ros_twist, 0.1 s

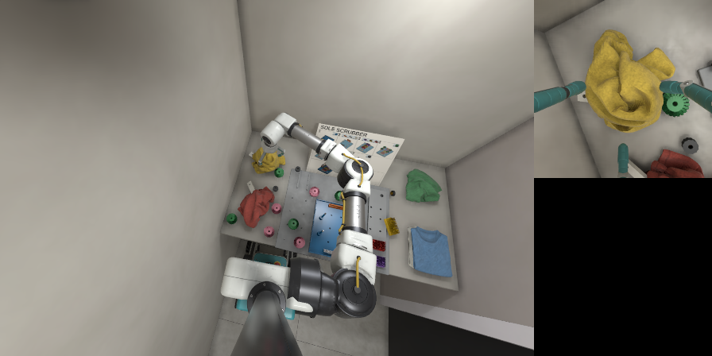R 621 100 910, 22 10 -97, -80 -56 -23, 111, tips 0 -62 199, 53 31 199, -54 31 200. Base. Camera 45 6 1920, 40 7 -92, 16 -99 0

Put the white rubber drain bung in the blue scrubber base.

twist: {linear: {x: 0.028, y: 0.009, z: -0.117}, angular: {x: 0.00, y: 0.00, z: 0.00}}
gripper: {position: 0.111}
thumb: {thumb_x: 0.000, thumb_y: 0.000, thumb_z: 0.000}
index: {index_x: 0.000, index_y: 0.000, index_z: 0.000}
middle: {middle_x: 0.000, middle_y: 0.000, middle_z: 0.000}
cmd_vel: {linear: {x: 0.000, y: 0.000}, angular: {z: 0.00}}
